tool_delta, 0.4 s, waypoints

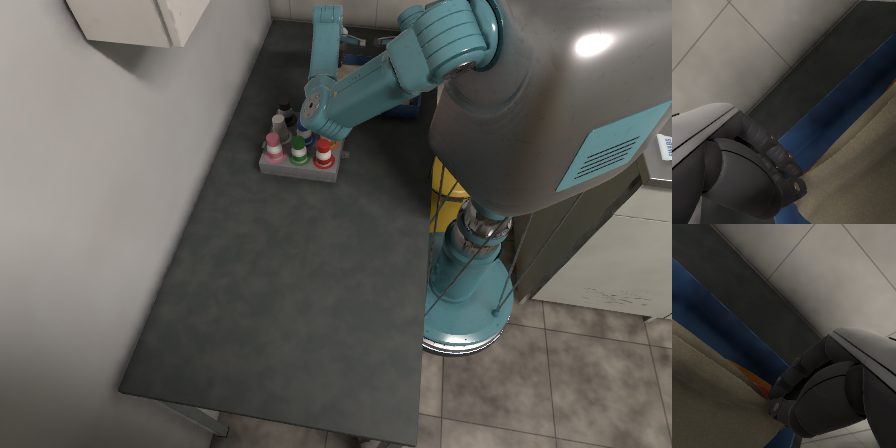R 192 790 1032, 3 100 -1, 18 0 98, 0, tips 15 48 122, 20 59 125, 5 60 123. L 4 789 1057, -3 100 2, -14 1 -99, 0, tips 19 -41 123, 22 -56 125, 5 -52 123. Base. Camera 885, 0 84 54, 100 0 0

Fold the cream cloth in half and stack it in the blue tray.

R501532523500501499500t503513494i500487496m500499500 L502471523500500499500t499485494i498513495m499502499 B500500500
